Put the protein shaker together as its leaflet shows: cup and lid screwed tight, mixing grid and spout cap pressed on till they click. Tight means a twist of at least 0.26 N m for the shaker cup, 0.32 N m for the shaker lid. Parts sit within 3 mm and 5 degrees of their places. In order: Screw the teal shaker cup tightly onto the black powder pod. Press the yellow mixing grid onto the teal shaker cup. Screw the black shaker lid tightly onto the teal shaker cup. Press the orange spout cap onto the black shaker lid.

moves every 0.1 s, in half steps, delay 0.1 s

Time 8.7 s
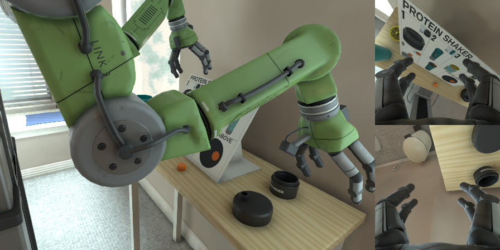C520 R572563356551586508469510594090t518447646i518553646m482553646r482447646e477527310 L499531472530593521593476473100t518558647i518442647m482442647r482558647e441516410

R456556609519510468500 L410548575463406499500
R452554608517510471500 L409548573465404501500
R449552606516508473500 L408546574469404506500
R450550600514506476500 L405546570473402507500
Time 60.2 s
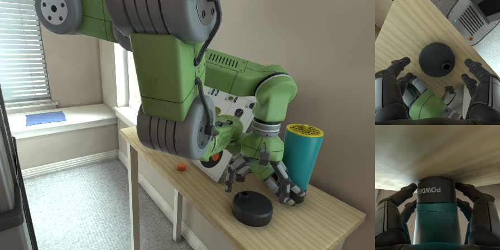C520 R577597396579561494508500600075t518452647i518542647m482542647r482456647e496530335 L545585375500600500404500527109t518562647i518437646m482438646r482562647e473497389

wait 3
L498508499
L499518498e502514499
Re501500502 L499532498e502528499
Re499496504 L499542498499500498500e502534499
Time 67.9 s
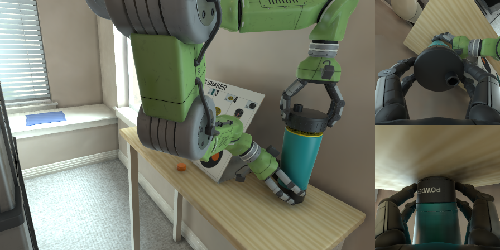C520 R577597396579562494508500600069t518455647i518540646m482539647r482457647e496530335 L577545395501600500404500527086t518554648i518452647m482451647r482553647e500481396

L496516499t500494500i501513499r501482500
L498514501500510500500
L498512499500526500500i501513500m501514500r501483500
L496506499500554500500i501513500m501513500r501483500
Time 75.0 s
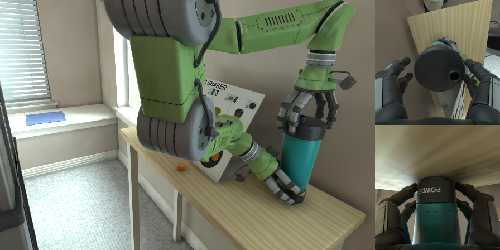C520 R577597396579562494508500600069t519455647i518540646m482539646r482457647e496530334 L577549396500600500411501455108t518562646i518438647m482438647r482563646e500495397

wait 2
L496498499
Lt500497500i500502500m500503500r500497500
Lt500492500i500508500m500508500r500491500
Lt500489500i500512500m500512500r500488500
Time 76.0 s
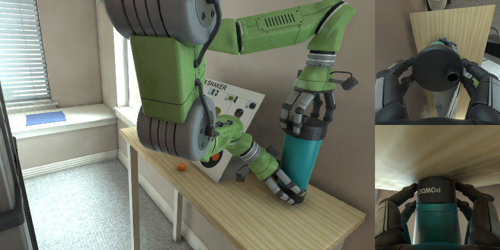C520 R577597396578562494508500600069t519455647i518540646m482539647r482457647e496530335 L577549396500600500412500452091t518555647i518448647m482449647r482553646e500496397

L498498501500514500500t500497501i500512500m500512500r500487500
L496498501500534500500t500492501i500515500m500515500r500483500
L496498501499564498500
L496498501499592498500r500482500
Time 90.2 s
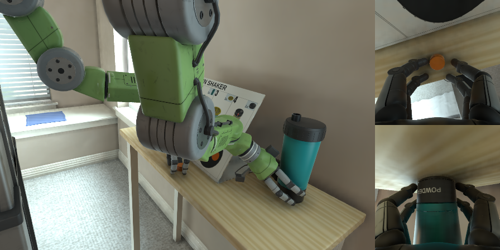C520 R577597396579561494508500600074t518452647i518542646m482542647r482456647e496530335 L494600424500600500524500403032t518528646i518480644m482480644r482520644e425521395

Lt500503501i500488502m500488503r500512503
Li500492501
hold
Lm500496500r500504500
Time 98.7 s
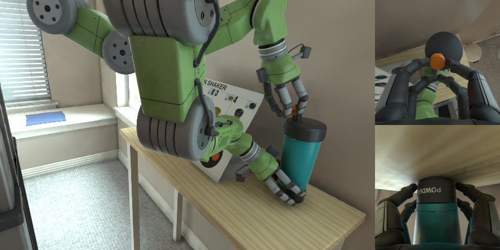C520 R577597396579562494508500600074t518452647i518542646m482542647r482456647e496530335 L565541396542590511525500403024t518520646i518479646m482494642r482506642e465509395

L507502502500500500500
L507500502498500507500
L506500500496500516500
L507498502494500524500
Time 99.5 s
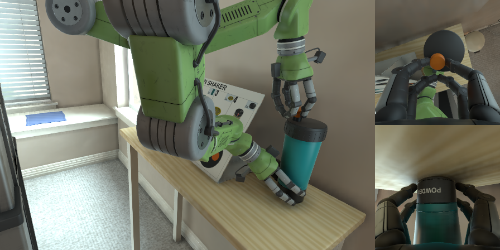C520 R577597396579561494508500600074t518452647i518542646m482542647r482456647e496530335 L568542397517599504525500403024t518520646i518479646m482494642r482506642e484496397

L502496499492500527500
L496498499496500516500
L492498500i499522492
L492500500
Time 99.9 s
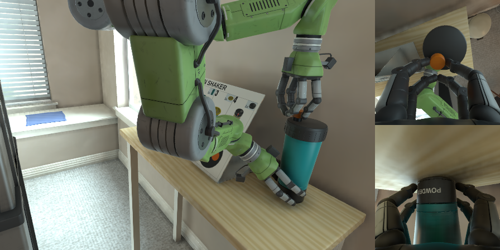C520 R577597396579562494508500600074t518452647i518542646m482542647r482456647e496530334 L568542397500600500525500403024t518520646i518479646m482494642r482506642e491489397

hold
hold
hold
hold
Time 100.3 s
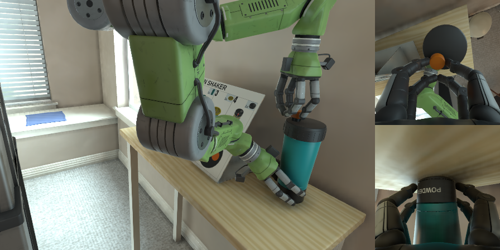C520 R577597396579561494508500600074t518452647i518542646m482542647r482456647e496530334 L568542397500600500525500403024t518519646i518479646m482494642r482506642e491489397

L498498499
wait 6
Rt500504500i500492499m500492499r500511499 L498504499
Rt500510500i500483498m500484498r500519498 L498508499
Rt500515499i500476496m500476496r500527496 L496510501
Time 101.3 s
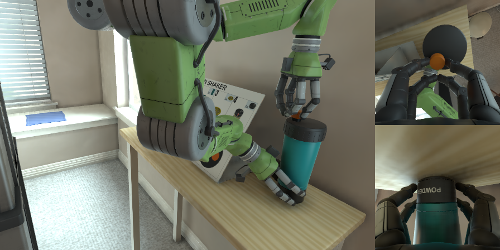C520 R577597396579562494508500600072t518454647i518542646m482541647r482456646e496530334 L568542397500600500525500403024t518519646i518479646m482494642r482506642e491490397

L496512501
L496516501
Ri500476496r500527495 L496518501501500502500
hold
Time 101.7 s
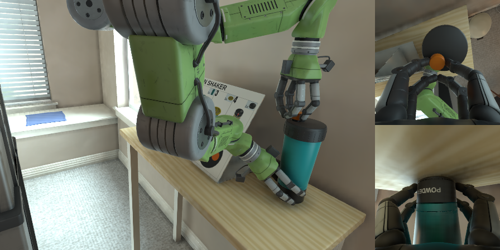C520 R577597396579562494508500600069t518455647i518541646m482540647r482457647e496530335 L568543397501600500525500403024t518519646i518479646m482494642r482506642e491490397

hold
L496512501t501486495i499520493m500504498r500496498
L496508499t501490497i499515496m500499500r500501500
L496504499t500492498i499511498m500495502r500504502
L496500501t500494498i499509498m500493502r500506502
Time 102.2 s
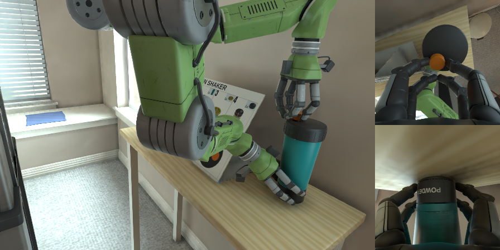C520 R577597396579562494508500600069t518455647i518541646m482540647r482457646e496530335 L568543397501600500525500403025t518519646i518478646m482493642r482508642e491490397

L496498501t500495499i499507499m500493503r500507503
L496496501t500496499i499506499m500494502r500507502
L496492499t500497499i499505499m500495501r500506501
L496488499i499504499m500496501r500504501
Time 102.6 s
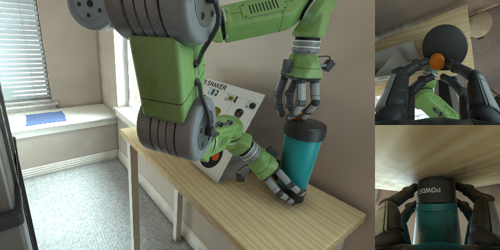C520 R577597396579562494508500600069t518455647i518541646m482540647r482457646e496530335 L568542397500600500525500403026t518520647i518478647m482485645r482515645e491490397

L498484499t500498499i499504499m500497501r500503501
L498478501i499504499m500497501r500502501
L498476501r500502500
L496482501t500498500
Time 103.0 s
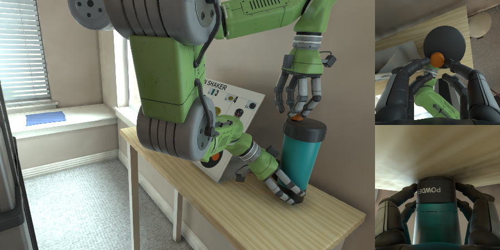C520 R577597396579562494508500600069t518455647i518541646m482540647r482457646e496530334 L568539397500600500525500403022t518519646i518480646m482482646r482518646e491488397

Lr500501500
Lt500500501i500501501m500501501r500499501
Lt500498501i500503501m500503501r500497501
L498498499t500500501i500501500m500501500r500499500
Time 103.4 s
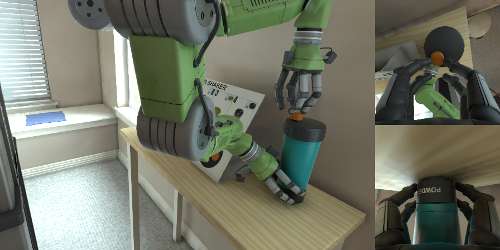C520 R577597396579562494508500600069t518455647i518540646m482540647r482457646e496530334 L568538397500600500525500403020t518518647i518482647m482482647r482518647e491487397

Lt500498499i500503499m500502499r500498499
Lt500499500m500502500r500498500
Rt500506500i500488499m500488499r500514499 L496496499t500505500i500495500m500495500r500505500
Rt500499500i500499500m500499500r500500501 L496490499t500511500i500489500m500489500r500511500
Ri500501500m500501500r500499500 L499480496t500516500i500483500m500484500r500516500
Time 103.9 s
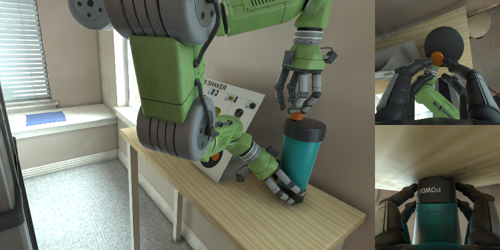C520 R577597396579562494508500600070t518455647i518541646m482540647r482457647e496530334 L568537397500600500525500403021t518519647i518482646m482482646r482519646e491487397

Rt500499500i500502500m500502500r500499500 L504468491t500517500i500482500m500482500r500518500
R496498499t500498500i500502500m500502500r500499500 L508452483t500518500i500481500m500481500r500519500
R494494500t500497500i500502500m500502500r500498500 L510440477t500518500i500481500m500481500r500519500
R485488500t500492500i500510500m500511500r500492500 L513438472t500518500i500481500m500481500r500519500
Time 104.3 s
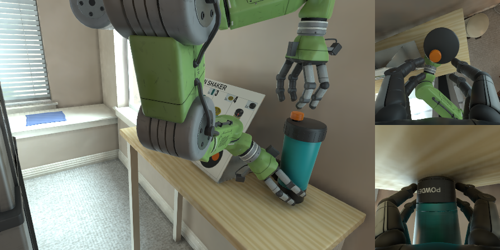C520 R577597396579561494508500600075t518452647i518543646m482542647r482454647e496530334 L569530394500600500525500403064t518540647i518461647m482461647r482539646e493481396

R478482502t500491500i500513501m500513500r500490500 L513442470m500486500
R463474501t500494500 L510454475r500508500
R446468500t500498500i500505500 L506468484i500497500
R433462490 L502482491
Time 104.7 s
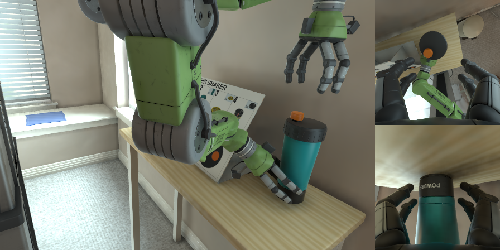C520 R571593396579562494508500600095t518444647i518555647m482554647r482445647e493531330 L572519389500600500525500403094t518555647i518445647m482445647r482555647e497474393

R425460480
R419460465
R417460449 L496498501
R421460434
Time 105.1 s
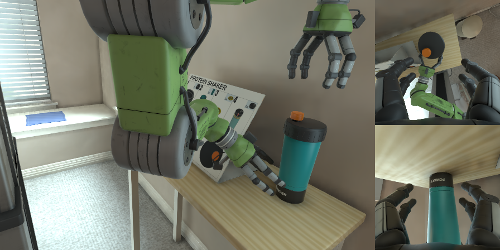C520 R555584391579562495507499600095t518444647i518555647m482555647r482444647e488532318 L572518388500600500525500403095t518555647i518444647m482444647r482556647e497473393

R428462424
R441466424
R452472436
R465480453
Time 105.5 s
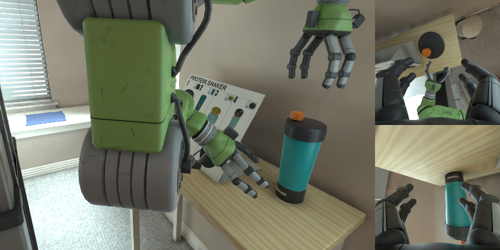C520 R541577376579562495507499600095t518444647i518555647m482555647r482444647e487530301 L572518388500600500525500403095t518555647i518444647m482444647r482556647e497473393

R478486471
R487492483
hold
hold
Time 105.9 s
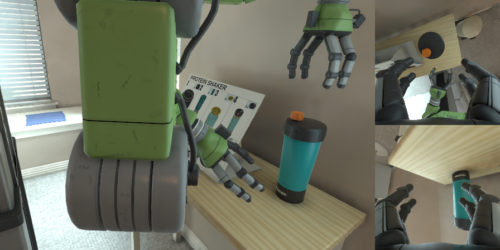C520 R537574370579562495507499600095t518444647i518555647m482555647r482444647e488529297 L573518388500600500525500403095t518555647i518444647m482444647r482556647e497473393

R496500501
hold
hold
hold
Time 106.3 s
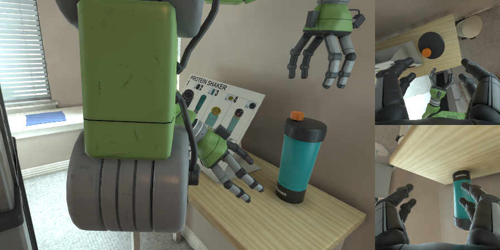C520 R537574370579561494508500600095t518444647i518555647m482555647r482444647e488530297 L573518388500600500525500403095t518555647i518444647m482444647r482556647e497473393

hold
hold
hold
hold
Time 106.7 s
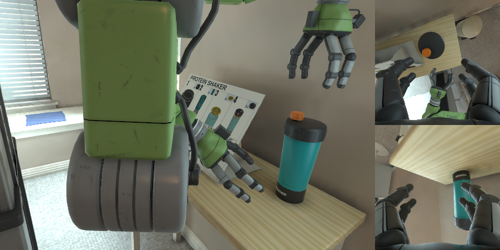C520 R537574370579561494508500600095t518444647i518555647m482555647r482444647e488530297 L573518388500600500525500403095t518555647i518444647m482444647r482556647e497473393

hold
hold
hold
hold
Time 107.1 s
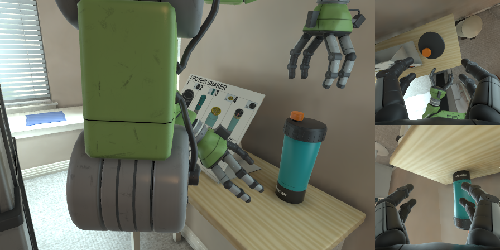C520 R537574370579561494508500600095t518444647i518555647m482555647r482444647e488530297 L573518388500600500525500403095t518555647i518444647m482444647r482556647e497473393

done
